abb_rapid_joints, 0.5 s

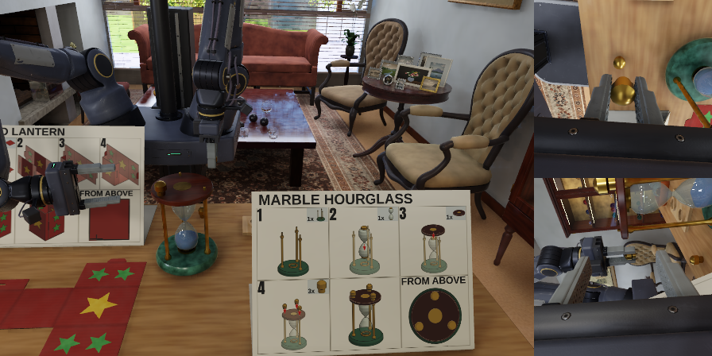R joints 15 67 9 83 51 81 -54, 473 -9 194, -29 96 0, 0 0 -100, 70. L joints -50 21 -48 138 -9 28 101, 303 191 181, 0 -1 -100, 100 0 0, 24. Torso joints 580. Base. Camera 1221 333 615, -89 0 -46, -2 100 3
T_ROB_R: MoveAbsJ [14.6,67.0,8.9,82.7,50.9,81.1,-53.7], vmax, fine, tool0;
T_ROB_R: g_MoveTo 69.7;
T_ROB_L: MoveAbsJ [-49.8,20.9,-48.2,138.2,-8.9,28.3,101.4], vmax, fine, tool0;
T_ROB_L: g_MoveTo 23.7;
Set_torso [579.8];
Set_base [0.0,0.0,0.0];

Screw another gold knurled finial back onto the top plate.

T_ROB_L: MoveAbsJ [-65.2,11.6,-59.0,130.0,-13.5,46.6,124.6], vmax, fine, tool0;
T_ROB_L: g_MoveTo 0.0;
Set_base [0.1,0.0,0.0];
